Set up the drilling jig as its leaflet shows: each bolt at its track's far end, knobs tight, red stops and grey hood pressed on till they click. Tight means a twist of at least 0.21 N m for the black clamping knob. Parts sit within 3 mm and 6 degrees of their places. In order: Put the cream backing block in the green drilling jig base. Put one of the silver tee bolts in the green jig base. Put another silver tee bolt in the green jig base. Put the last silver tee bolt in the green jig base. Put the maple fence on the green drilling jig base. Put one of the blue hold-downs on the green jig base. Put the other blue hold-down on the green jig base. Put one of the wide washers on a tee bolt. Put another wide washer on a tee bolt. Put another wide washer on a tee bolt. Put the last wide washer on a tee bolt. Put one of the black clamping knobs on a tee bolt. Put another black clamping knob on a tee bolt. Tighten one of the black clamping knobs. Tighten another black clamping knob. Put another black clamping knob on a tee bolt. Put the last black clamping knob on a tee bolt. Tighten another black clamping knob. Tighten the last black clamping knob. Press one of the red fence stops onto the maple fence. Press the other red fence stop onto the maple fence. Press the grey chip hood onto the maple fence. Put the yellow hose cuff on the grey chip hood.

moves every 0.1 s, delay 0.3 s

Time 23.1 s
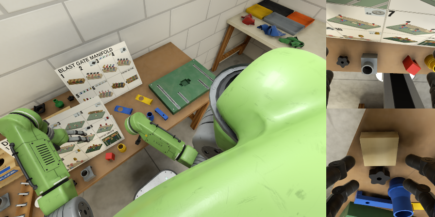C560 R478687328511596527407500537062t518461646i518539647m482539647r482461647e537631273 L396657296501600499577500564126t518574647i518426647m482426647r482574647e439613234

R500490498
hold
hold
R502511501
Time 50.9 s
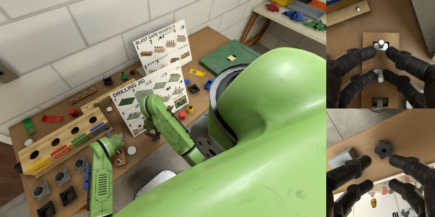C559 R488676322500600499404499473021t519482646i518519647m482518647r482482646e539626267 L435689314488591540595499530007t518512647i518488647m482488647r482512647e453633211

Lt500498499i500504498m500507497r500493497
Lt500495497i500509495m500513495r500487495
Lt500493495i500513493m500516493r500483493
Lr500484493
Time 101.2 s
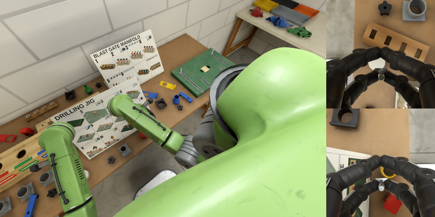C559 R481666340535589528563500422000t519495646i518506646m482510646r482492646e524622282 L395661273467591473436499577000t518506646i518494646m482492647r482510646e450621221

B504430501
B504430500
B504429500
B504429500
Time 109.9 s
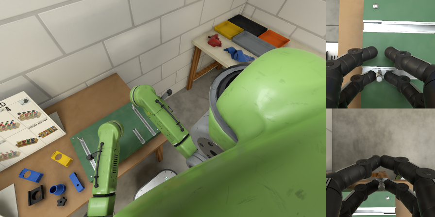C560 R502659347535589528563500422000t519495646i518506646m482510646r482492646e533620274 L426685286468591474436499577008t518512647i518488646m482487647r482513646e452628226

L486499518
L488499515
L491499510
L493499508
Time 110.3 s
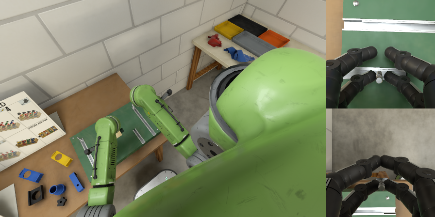C560 R502659347535589528563500422000t519495646i518506646m482510646r482492646e533620274 L421686293468591473436500577008t518512647i518488646m482487647r482513646e451628232

L495498505
hold
hold
L501500499
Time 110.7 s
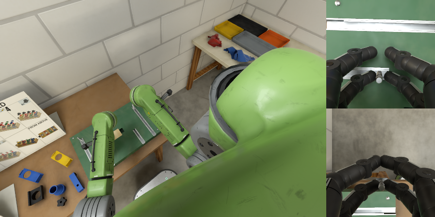C560 R502659346535589528563500422000t519495646i518506646m482510646r482492646e533620274 L417686298468591473436500577008t518512647i518488646m482487647r482513646e450628237

hold
Lt500506500i500494500m500494500r500505500
Lt500508500i500492500m500493500r500507500
hold
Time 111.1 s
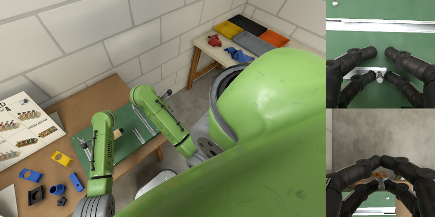C560 R502659346535589528563500422000t519495646i518506646m482510646r482492646e533620274 L417686298467591474436499577008t518512647i518488646m482487647r482513646e449628238

hold
hold
hold
L500493499
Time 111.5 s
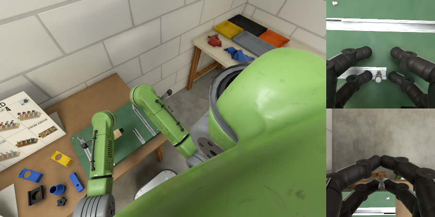C560 R502659346535589528563500422000t519495646i518506646m482510646r482492646e533620274 L417686298467591474436499577023t518520647i518481646m482481647r482519646e449628238

L500483499
R496503492 L497474496502500498500
R487508480 L493470489504500494500
R478515467 L487477480508500489500
R472520457 L481490473512500484500
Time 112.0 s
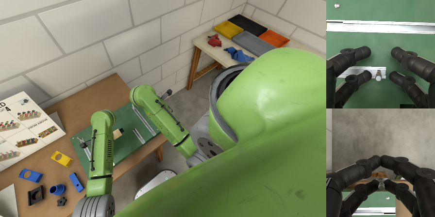C560 R502659346535589528563500422000t519495646i518506646m482510646r482492646e533620274 L417681298468591474436499577024t518520647i518480646m482480647r482520646e449626237

R468523451 L479499470513500483500
R467525448499501500500 L480502472512500484500
R469524452 L485502478509500488500
R472522459 L491501485506500492500
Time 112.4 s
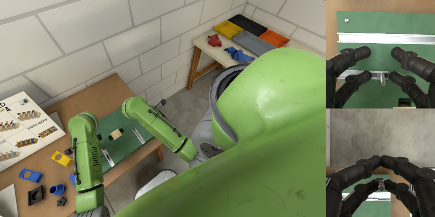C560 R494665334535589529563500422000t519495646i518506646m482510646r482492646e535621274 L412674291482597485436500577024t518520647i518480646m482480647r482520646e448625228

R480520471 L496501491503500496500
R489519484 L499500496501500498500
R496514494
R499506499
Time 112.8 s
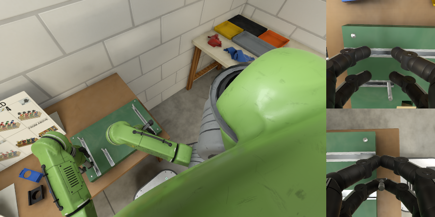C559 R480676313536589529563500422000t519495646i518506646m482510646r482492646e532625277 L406675282501600500436500577024t518520647i518480646m482480647r482520646e450627220

hold
R501500499
R501500499
hold
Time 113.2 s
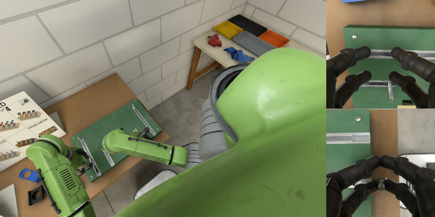C560 R478681311536589528562499422000t519495646i518506646m482510646r482492646e531627277 L406675282502600501436501577024t518520647i518480646m482480647r482520646e450627219

hold
R499499502
R498499505
R496499507
R495499508
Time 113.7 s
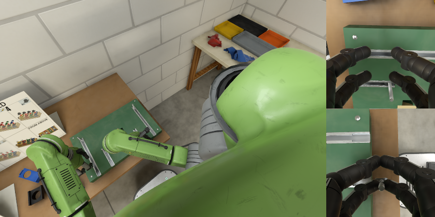C559 R478681311535589528562500422000t519495646i518506646m482510646r482492646e531627277 L406675282502600501436501577024t518520647i518480646m482480647r482520646e450627219

R494500509
R494500509
R494501507
R494501506501500501500
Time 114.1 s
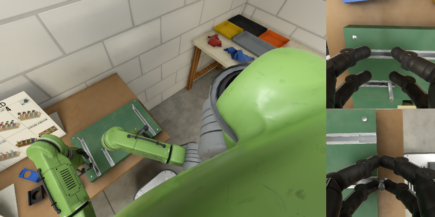C559 R476681314536589528562499422000t519495646i518506646m482510646r482492646e528627278 L406675282502600501436501577024t518520647i518480646m482480647r482520646e450627219

R495501506
R496501506
R496500505
R496499505i500489495
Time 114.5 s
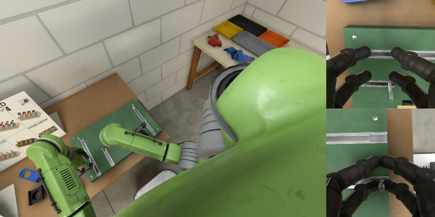C560 R473682318535589528562500422000t519495646i518506646m482510646r482492646e525628279 L406675282502600501436501577024t518520647i518480646m482480647r482520646e450627219

Rt500504498i500493497m500491496r500509496
R500499501t500498500i500501500m500497499r500502499
Rt500494501i500506501m500502500r500497500
Rt500494501i500506501m500502500r500496500
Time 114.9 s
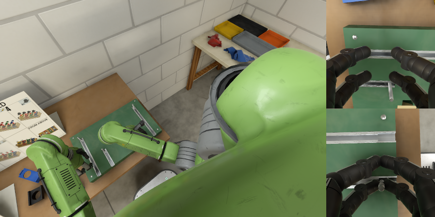C560 R471682320535589528562500422000t519495646i518506646m482510646r482492646e522628280 L406675282502600501436501577024t518520647i518480646m482480647r482520646e450627219

Rm500502500r500497500
Rm500501500
hold
hold
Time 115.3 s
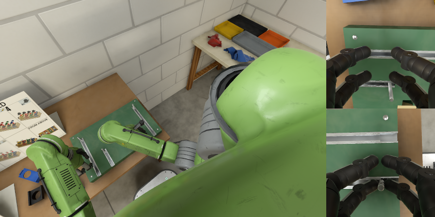C560 R471682320535589528562500422005t519489647i518510646m482512647r482489647e522628280 L406675282502600501436501577024t518520647i518480646m482480647r482520646e450627219

R499504502
R496507504
R493506508
R490503512
R487501516
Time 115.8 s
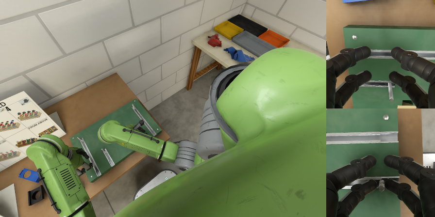C559 R471683321535589528562500422009t519488647i518512647m482513647r482487647e521629280 L406675282502600501436501577024t518520647i518480646m482480647r482520646e450627220

R486500518
R487498515
R491498511
R494499508
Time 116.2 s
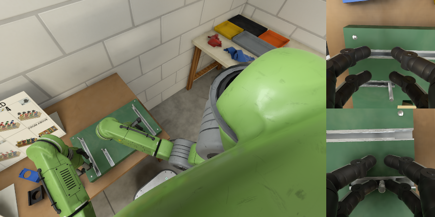C559 R467685326535589528562500422009t519488647i518512647m482513647r482487647e517629282 L406675282502600501436501577024t518520647i518480646m482480647r482520646e450627219

R495500507
R498500504
hold
Rm500499500
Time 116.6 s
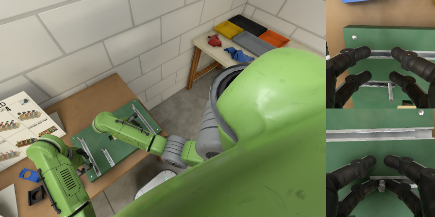C560 R462684331535589528562500422009t519488647i518512647m482513647r482487647e511629285 L406675282502600501436501577024t518520647i518480646m482480647r482520646e450627219

hold
Rt500498500i500503500m500501500r500498500
Rt500492500i500508500m500508500r500493500
Rm500509500
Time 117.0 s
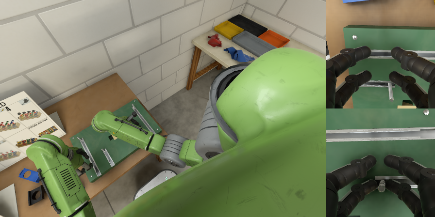C560 R461684332535589528562500422009t519488647i518512647m482513647r482487647e510629285 L406675282502600501436501577024t518520647i518480646m482480647r482520646e450627219

Rm500506500
Rm500502500
hold
R501498499m500499500 L502499498t500503500i500497500m500497500r500503500
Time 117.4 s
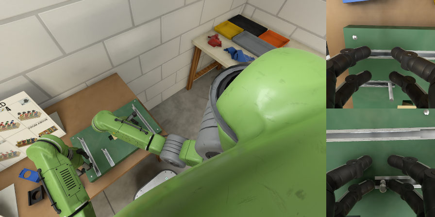C560 R461684332535589528562500422021t519481647i518518647m482519647r482482647e510629285 L406675282502600501436501577024t518520647i518480646m482480647r482520646e450627219

R501490499 L510497488
R502481498 L519495476
R504471493499500501500 L529493463
R508468485498500502500 L535492456
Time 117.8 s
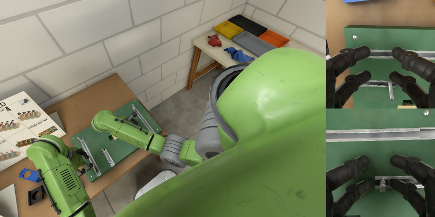C560 R461684332535589528562500422024t519480647i518520647m482520647r482480647e510629285 L406675281502600501436501577027t518522647i518479646m482479647r482521646e451627219

R516475470496500505500 L538491454500499500500
R525487456493500508500 L537492455
R529494449492500509500e549494481 L532493460
R528496448492501509500e550494483 L526494468
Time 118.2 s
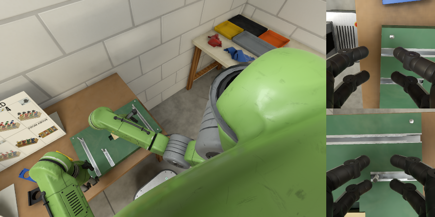C560 R464672326531592526563501422024t519480647i518520647m482520647r482480647e516624282 L421672263501600502436500577030t518523647i518477647m482477647r482523646e464624199

R528497449491501509500 L518496478
R528498450491500509500 L511499486
R526496451491500509500 L505499494
R524496453492500508500
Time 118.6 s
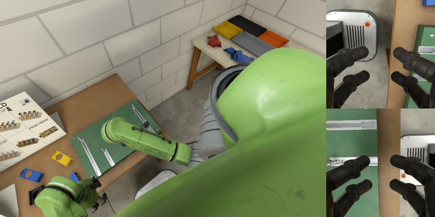C559 R474670307519597517562502422024t519480647i518520647m482520647r482480647e532623277 L431670251501600502436500577030t518523647i518477647m482477647r482523646e470620187

R520497460493501507500 L500500500
R516498469494501505500
R510499479495500503500
R506499487497500502500
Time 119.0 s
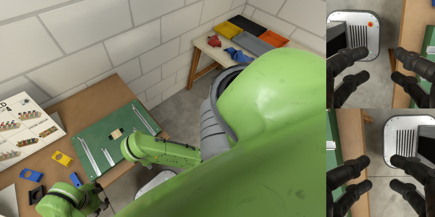C559 R485669285505600506562502422024t519480647i518520647m482520647r482480647e556625276 L433669248502600501436500577030t518523647i518477647m482477647r482523646e472619182

R503500494498500501500
hold
hold
hold
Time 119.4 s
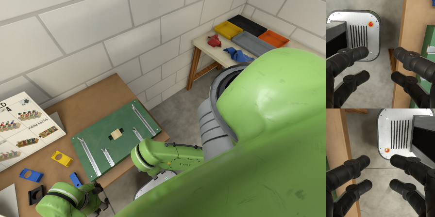C559 R488668279501600502562501422024t519480647i518520647m482520647r482480647e561625278 L433669248502600501436500577030t518523647i518477647m482477647r482523646e472619182

hold
hold
L500500501
R499501500
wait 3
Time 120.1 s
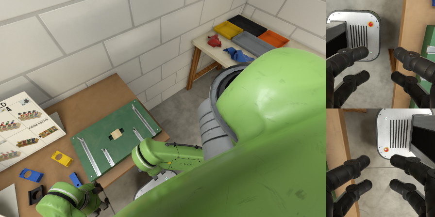C559 R488669279501600501562500422024t519480647i518520647m482520647r482480647e561625278 L433669248502600501436500577030t518523647i518477647m482477647r482523646e472619182

B500501500
B501503500
B502507500
R499499500 L499501500 B502511500
B503516500
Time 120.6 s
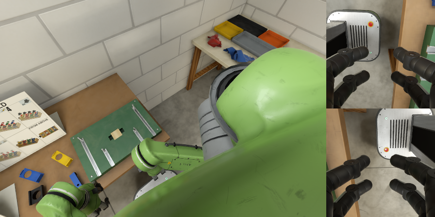C559 R488669279501600501562500422024t519480647i518520647m482520647r482480647e561625278 L433669248502600501436500577030t518523647i518477647m482477647r482523646e472619182

B504519500
B505523500
B505527500
B506530500
